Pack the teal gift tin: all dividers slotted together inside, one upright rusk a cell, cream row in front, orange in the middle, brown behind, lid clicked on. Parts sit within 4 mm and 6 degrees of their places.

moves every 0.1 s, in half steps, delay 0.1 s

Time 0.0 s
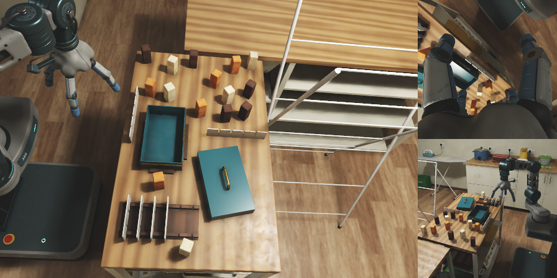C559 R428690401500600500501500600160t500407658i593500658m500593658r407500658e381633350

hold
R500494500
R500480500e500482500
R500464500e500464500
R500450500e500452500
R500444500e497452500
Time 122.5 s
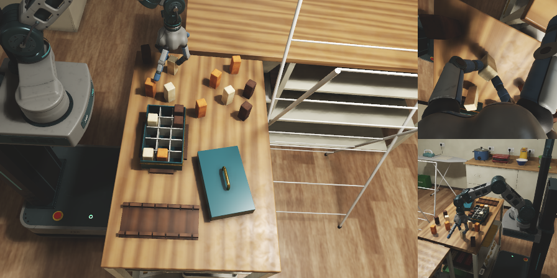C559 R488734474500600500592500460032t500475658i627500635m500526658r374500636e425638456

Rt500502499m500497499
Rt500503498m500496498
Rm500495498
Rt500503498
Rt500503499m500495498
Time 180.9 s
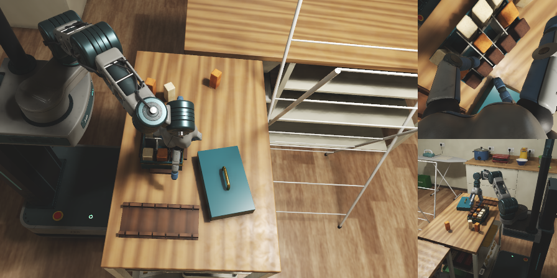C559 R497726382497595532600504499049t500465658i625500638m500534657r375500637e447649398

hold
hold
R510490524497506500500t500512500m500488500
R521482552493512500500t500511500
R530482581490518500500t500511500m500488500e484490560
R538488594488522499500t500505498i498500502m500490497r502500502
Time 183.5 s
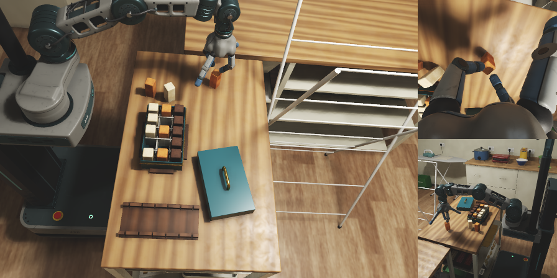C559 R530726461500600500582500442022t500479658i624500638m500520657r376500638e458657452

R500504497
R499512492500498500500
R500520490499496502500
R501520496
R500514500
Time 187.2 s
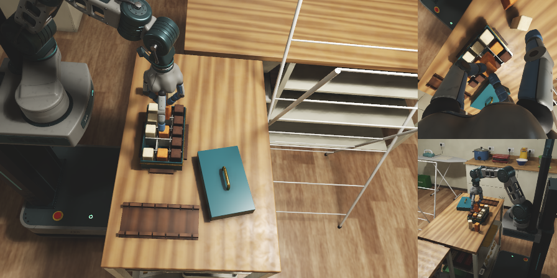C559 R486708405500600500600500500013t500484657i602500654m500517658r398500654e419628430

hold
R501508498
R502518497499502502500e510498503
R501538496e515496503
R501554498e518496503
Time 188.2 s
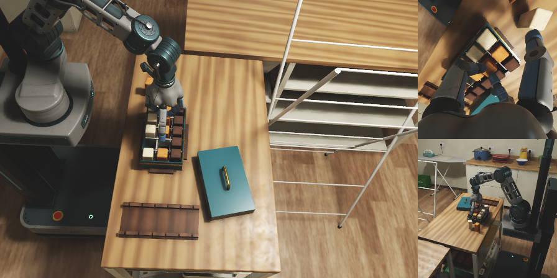C559 R486725405499600499600501498013t500484657i602500654m500517658r399500654e425630430

R500514500
R500504500
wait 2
Rt500505498i502500499m500493497r497500499
Rt500501499i511500493m500497498r490500494
Rt500496500i517500488m500502500r483500489
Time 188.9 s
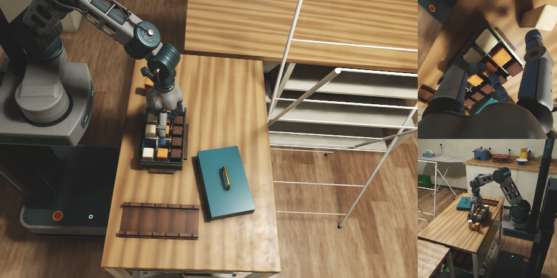C559 R486729405499600499600501498013t500484657i602500654m500517657r398500653e427631429

Rt500495500i518500487m500504500r480500486
R500502500t500495500m500505500
Rt500496501m500506501
Rt500497501i504500496m500502501
R500500500
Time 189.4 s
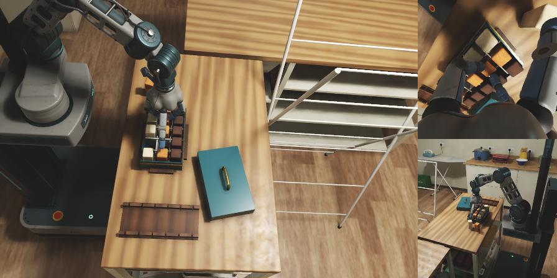C559 R486729405499600499600501498022t500480657i621500640m500521657r377500639e427631429

R500486500500498500500m500499500
R500464503501494498500
R501450518503486500500t500501500i500500501
R499452542504476501500
R503466561506468502500i500500501
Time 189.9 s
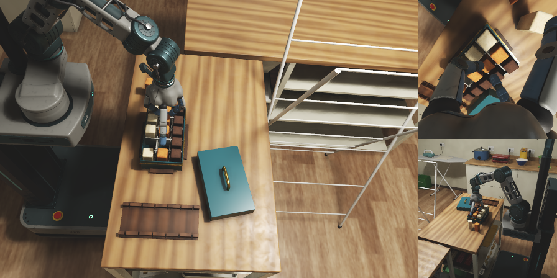C559 R486723406500600500600500503024t500478658i624500638m500521658r376500638e424629430

R502480573507466500500
R502490576507468500500e488502516
R501498577506468502500
R502502576506468502500
R504508577506468502500
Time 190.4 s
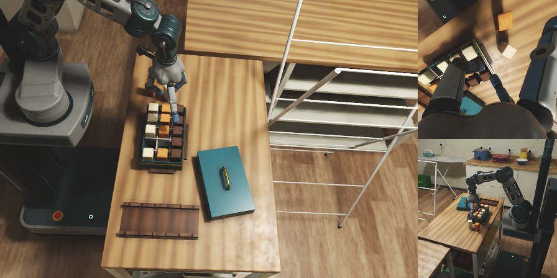C559 R486718425498600505595500532023t500479658i624500638m500521658r376500638e421628435

R501520570508470503500
R502532556506474502500
R503534534504482501500
R501520516
R499508504502498501500
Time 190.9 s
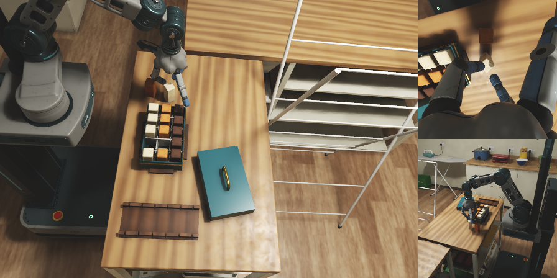C559 R487724441495599509584500554023t500479658i624500638m500521658r376500638e424630439

hold
R501500498500500500500
hold
hold
R502522494t500495500m500506500
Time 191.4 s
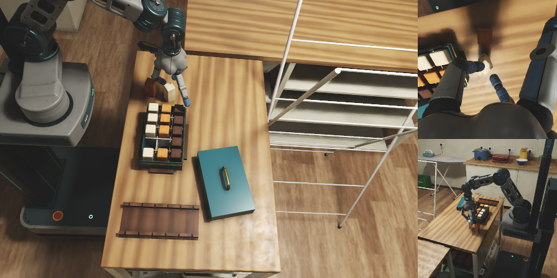C559 R487725441494599509584500555023t500479658i624500638m500521658r376500638e425631439

R504542491t500487500m500513500
R503546492
R501536498e508520496
R500522500e500514497
R500510500e503506500
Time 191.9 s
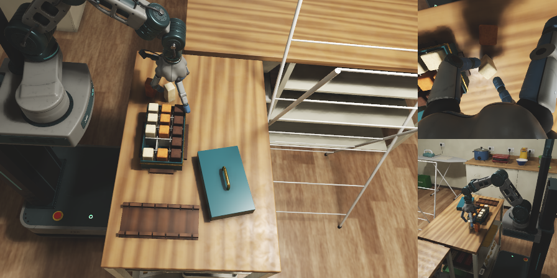C559 R487733440494599509584500555047t500467658i624500638m500532658r376500638e428634439

R501504498
hold
hold
Rt500510500i504500496m500493501r496500496
hold
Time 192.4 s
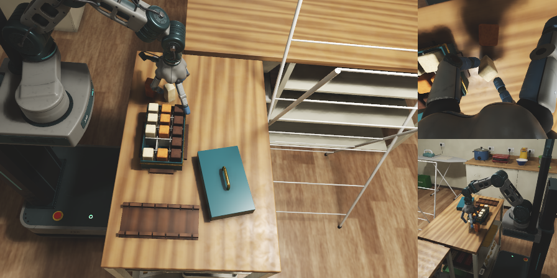C559 R487735440494599509584500555049t500466658i624500638m500534658r376500638e428635439

Ri504500496m500492500r496500496
Ri503500497m500495499r497500497
hold
Rm500497499
Rt500501499m500496499
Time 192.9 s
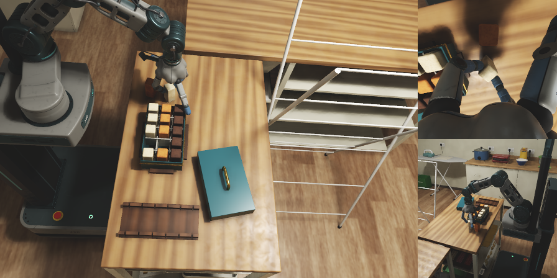C559 R487735440494599509584500555032t500475658i628500634m500526658r372500634e428635439

Rm500495498
Rt500501498m500494498
Rt500502498m500494498
Rm500494498
Rt500504499
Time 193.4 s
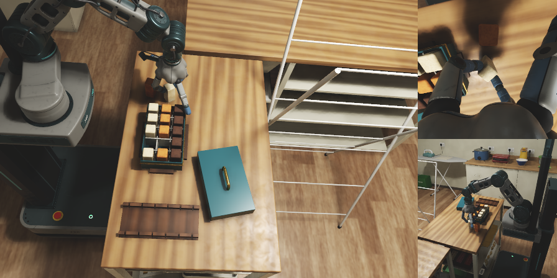C559 R487735440494599509584500555030t500475657i629500633m500524657r371500633e428635439

hold
R500484500500502500500
R500456497500508500500
R497428488500514500500
R493410473500520500500
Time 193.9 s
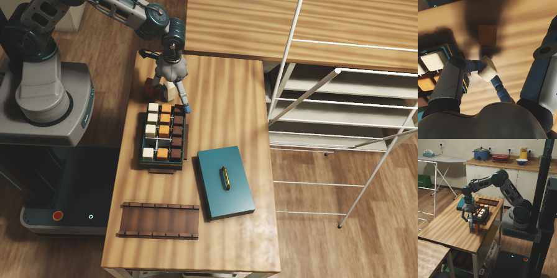C559 R487731440495599509585500553029t500475657i629500633m500523657r371500633e427633439

R488410449500524500500
R482424425500526500500
R479446406502528501500
R476466396500528503500
R475482391500526503500
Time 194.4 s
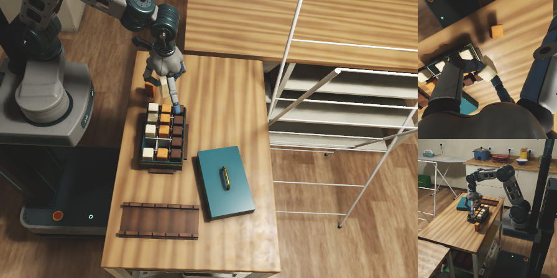C559 R484710425497599510594499533029t500475657i629500633m500524657r371500633e419625435

R474492390500526500500
R472500388500526500500e514488473
R474504390499526502500e522490474
R478512398499524502500e527496470
R479518413499520502500e525502469
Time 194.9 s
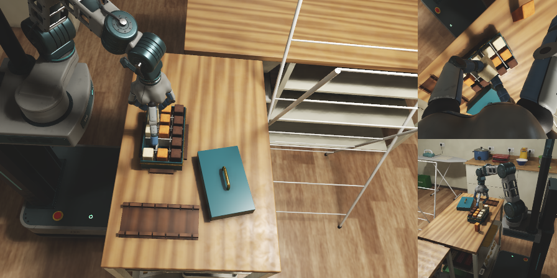C559 R477708396499599511600500510029t500475657i629500633m500524657r371500633e421622427

R485518439500514500500e519502477
R494512474e509502487
R499506494
hold
hold
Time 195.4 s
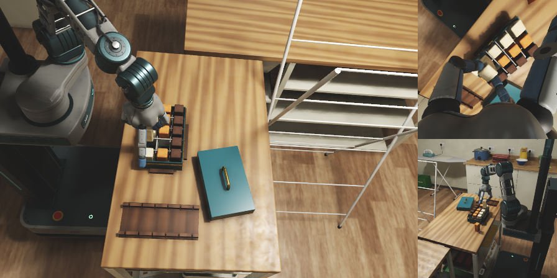C559 R474712383500599511600500500029t500475657i629500633m500524657r371500633e425623422

R502500501499502502500
hold
R500498500
R501500498
R504508495501500498500
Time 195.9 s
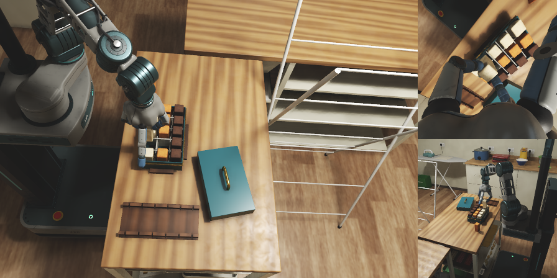C559 R474712383500599511600501499029t500475657i629500633m500524657r371500633e425623422

R505520494502500497500
R504538495
R501554498
R500564500
R500566500e522510484
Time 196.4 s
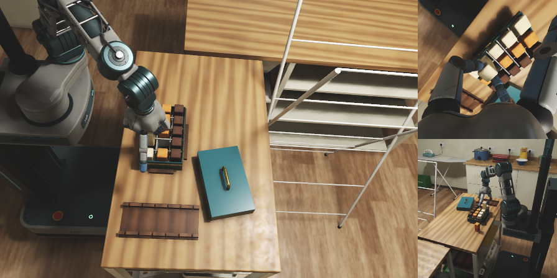C559 R475719382501599512600499499029t500475657i629500633m500524657r371500633e427624420

R500560500
R500548500
R499530502
R499514502
hold
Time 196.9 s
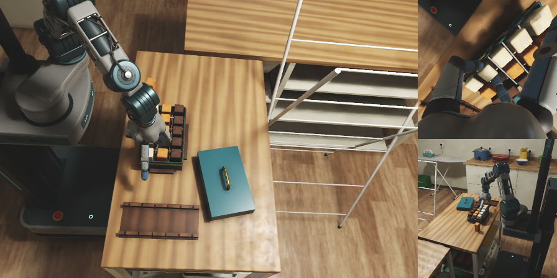C559 R475733382501599512600499499029t500475657i629500633m500524657r371500633e432627416

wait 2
Rt500501500m500501500
Rt500501500m500500499
Rt500498500m500502500
R501496498t500495500m500503500
R501486498t500490500i499500501m500509500r501500501
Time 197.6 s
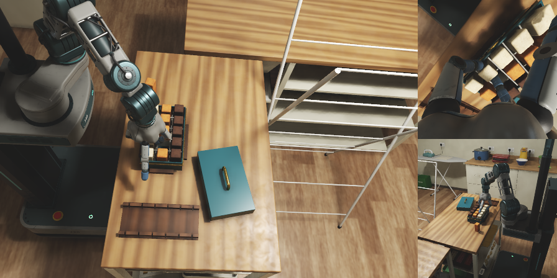C559 R475734383501599512600499499032t500474657i629500633m500526657r371500633e432627416

R500474500t500493500i497500503r503500503
R500466500i497500504m500506500r504500504
R500466500i497500503
R500478500
hold
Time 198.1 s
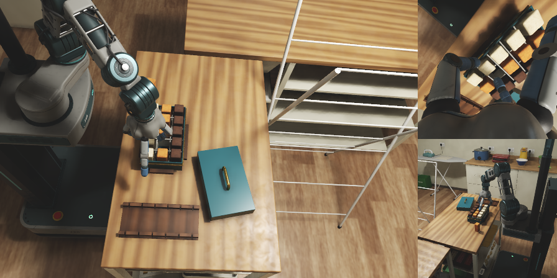C559 R475727383501599512600499499048t500466657i625500637m500534658r375500637e430625418

Ri499500501r501500501
hold
hold
R497498528498502499500t500511500m500488500
R495494558497506500500
R490494589494508501500t500511500m500489500
